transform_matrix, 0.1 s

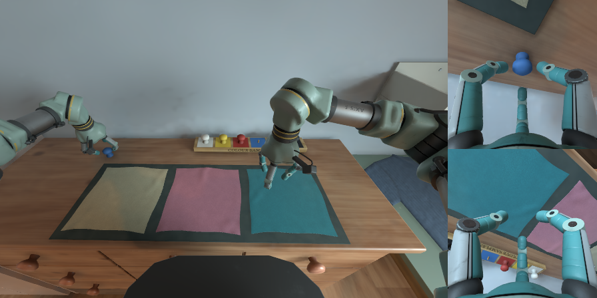R 443 -144 1000, 0 0 -100, 1 100 0, 53, tips 0 -35 146, 30 17 146, -30 17 146. L 661 499 926, 32 13 -94, -76 62 -17, 53, tips 0 35 147, 30 -17 147, -30 -17 146. Base. Head 0 41. Camera 111 1 1401, 75 0 -66, 0 -100 0
right matrix: -1.000 0.008 0.001 0.443 0.008 1.000 -0.003 -0.144 -0.001 -0.003 -1.000 1.000; gripper: 0.053; thumb: 0.000 -0.035 0.146; index: 0.030 0.017 0.146; middle: -0.030 0.017 0.146
left matrix: -0.565 -0.762 0.317 0.661 -0.770 0.625 0.129 0.499 -0.296 -0.171 -0.940 0.926; gripper: 0.053; thumb: 0.000 0.035 0.147; index: 0.030 -0.017 0.147; middle: -0.030 -0.017 0.146
base: 0.000 0.000 0.000
head: 0.000 0.720

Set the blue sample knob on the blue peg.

right matrix: -1.000 0.008 0.001 0.443 0.008 1.000 -0.004 -0.144 -0.001 -0.004 -1.000 1.000
left matrix: -0.564 -0.761 0.321 0.662 -0.771 0.624 0.128 0.500 -0.298 -0.175 -0.938 0.909; index: 0.029 -0.017 0.147; middle: -0.031 -0.017 0.146
